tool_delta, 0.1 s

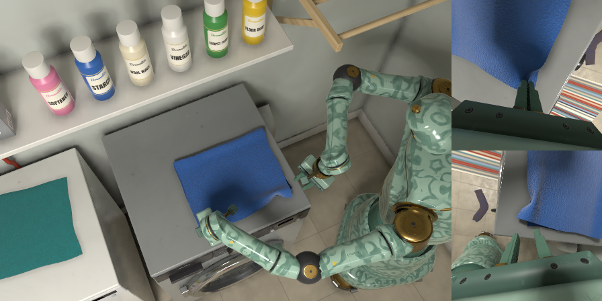R 229 1391 567, -38 93 3, -69 -30 66, 30. L -95 1417 421, -19 94 28, 42 33 -84, 3. Camera 2305, -2 90 45, 100 2 0

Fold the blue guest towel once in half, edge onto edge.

R500497501492505486500 L500500500500500500497
